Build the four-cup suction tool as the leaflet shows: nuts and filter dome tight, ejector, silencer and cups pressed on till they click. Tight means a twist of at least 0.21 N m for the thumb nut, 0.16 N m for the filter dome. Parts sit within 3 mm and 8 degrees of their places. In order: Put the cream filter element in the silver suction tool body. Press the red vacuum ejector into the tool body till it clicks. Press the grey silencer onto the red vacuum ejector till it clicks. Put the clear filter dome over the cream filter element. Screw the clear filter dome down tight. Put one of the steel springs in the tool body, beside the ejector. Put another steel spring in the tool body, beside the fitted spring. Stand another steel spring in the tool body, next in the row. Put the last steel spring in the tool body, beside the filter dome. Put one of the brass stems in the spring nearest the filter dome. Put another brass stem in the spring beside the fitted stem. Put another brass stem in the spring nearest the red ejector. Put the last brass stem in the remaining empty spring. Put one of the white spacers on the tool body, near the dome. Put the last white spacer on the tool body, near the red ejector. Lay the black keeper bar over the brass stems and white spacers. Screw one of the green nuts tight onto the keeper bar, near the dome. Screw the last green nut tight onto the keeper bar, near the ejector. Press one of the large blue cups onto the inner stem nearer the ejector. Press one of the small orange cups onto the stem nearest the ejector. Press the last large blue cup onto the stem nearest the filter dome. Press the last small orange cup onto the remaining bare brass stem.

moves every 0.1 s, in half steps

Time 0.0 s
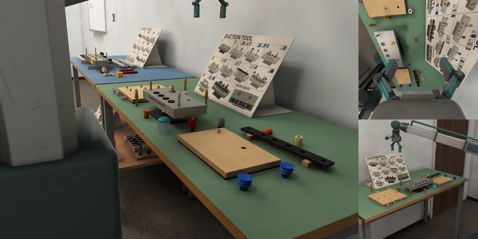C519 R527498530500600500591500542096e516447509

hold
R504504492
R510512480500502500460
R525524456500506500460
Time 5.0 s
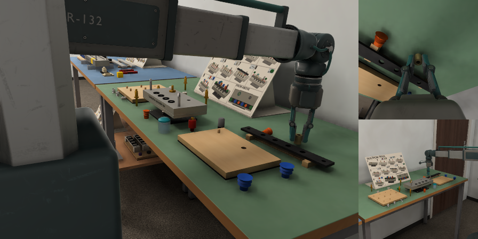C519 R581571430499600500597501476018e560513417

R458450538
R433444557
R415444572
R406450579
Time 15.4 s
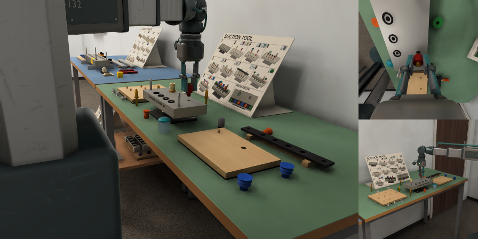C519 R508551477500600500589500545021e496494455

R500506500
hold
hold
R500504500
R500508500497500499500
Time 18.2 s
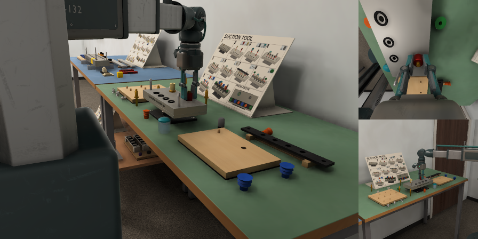C519 R508557477500600499589500545022e496499456

hold
hold
hold
R500488500
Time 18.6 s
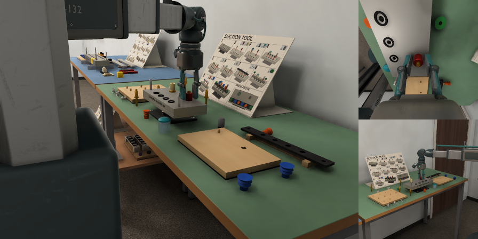C519 R508557477500600499589500545031e496499456

R500472500
R505452496500502500500
R512440492500504500505
R533444478500508500500
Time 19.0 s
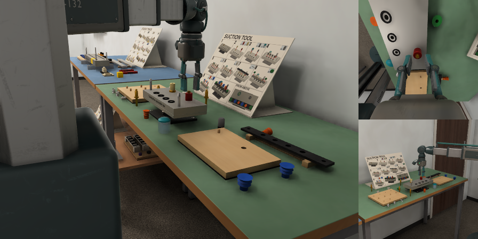C519 R510548476500600499590500543034e496493455

R557460462500510500500
R577488448500512500500
R589514440500514500500
R587540440500516500500
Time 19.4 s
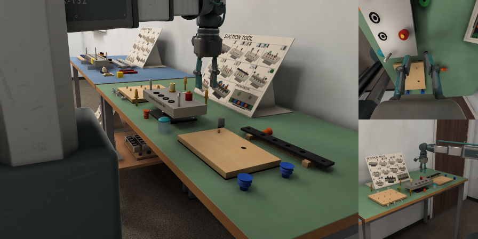C519 R523547467500600499593500536036e506490448

R582560444500516500500
R560572458500514500500
R538578474500510500500
R517566488
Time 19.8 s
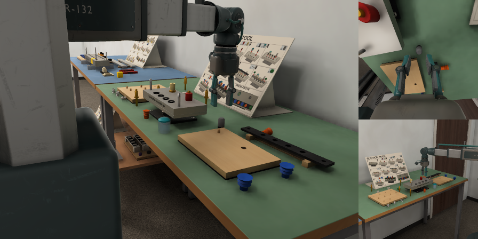C519 R533559460499600500596501529036e517500442

R505548496
R500526500
hold
hold
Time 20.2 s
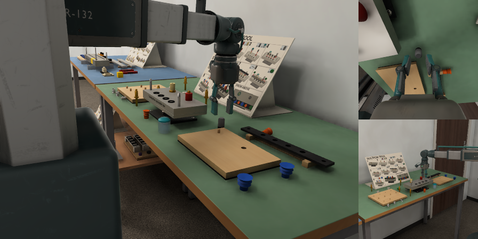C519 R533564460500600500596501529036e517505441

hold
R500506500
R502512499
R502524499
R502534499
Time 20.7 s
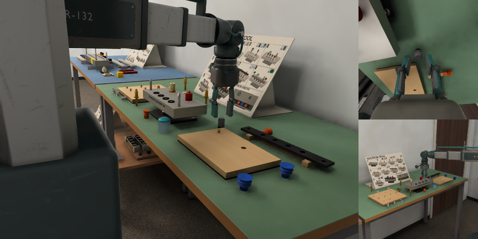C519 R533566460500600500596501529036e517507441

R499538498
R499536498
R500526500
R500518500
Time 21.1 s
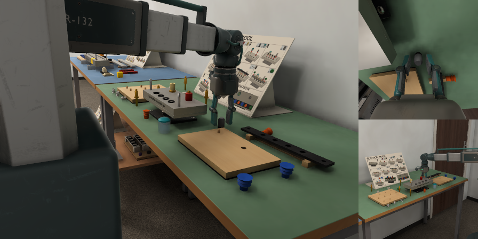C519 R533572460500600500596501529036e517512441

hold
R500504500
hold
R500500500500500500472
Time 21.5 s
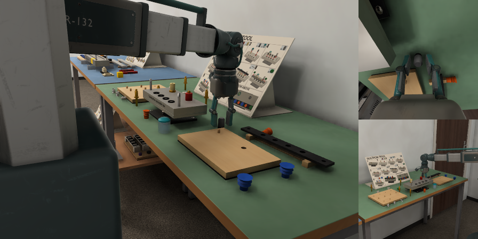C519 R533573460500600500596501529036e517513441

hold
hold
hold
hold
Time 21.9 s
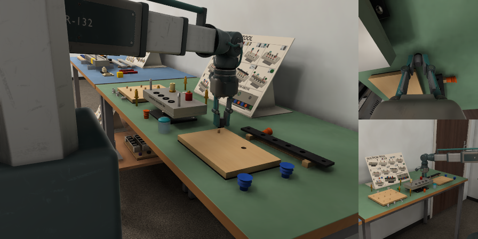C519 R533573460500600500596501529019e517513441

hold
R500492500
R500478500
R496450501
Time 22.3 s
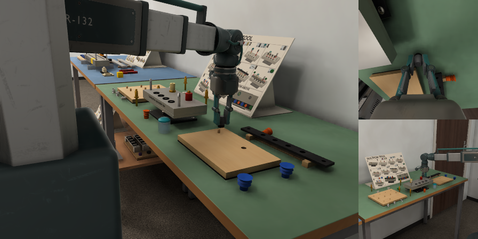C519 R533571460500600500596501529018e517512441

R491418505
R476396517
R455392530
R435402545
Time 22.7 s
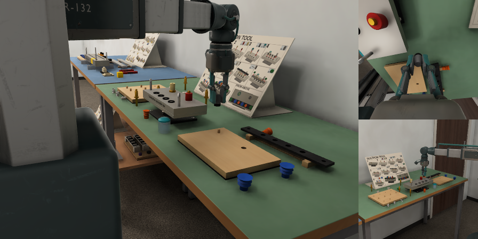C519 R528553463500600500596500529018e514498443

R418420556
R409442563
R409468561
R426490551
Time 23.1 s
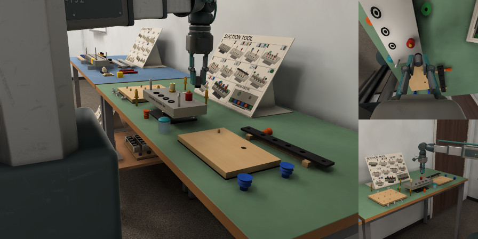C519 R515544472500600499596500529018e501489452

R452508533
R476514517
R489512506
hold
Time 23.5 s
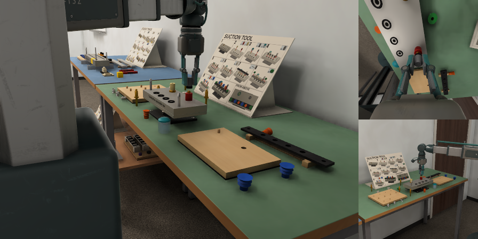C519 R508546477500600499596501529018e496490455

hold
hold
R502504499502500499500
R502508499
R502514499502500499500
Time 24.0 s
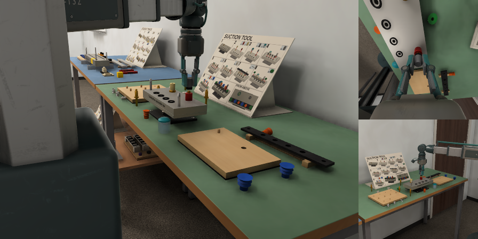C519 R509546476500600500596500529018e496491455

R500518500
R500520500
R500520500
R500518500
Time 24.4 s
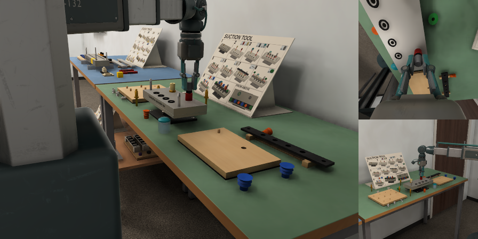C519 R509549477500600501596500529018e496493455

R500518500
hold
hold
R500506500
R500498500
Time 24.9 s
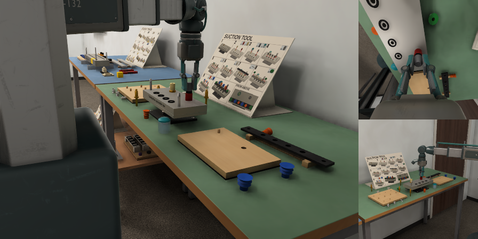C519 R508549477500600501596500529018e496493455

R500496500
hold
hold
R500500500
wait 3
R500500500500500500510
hold
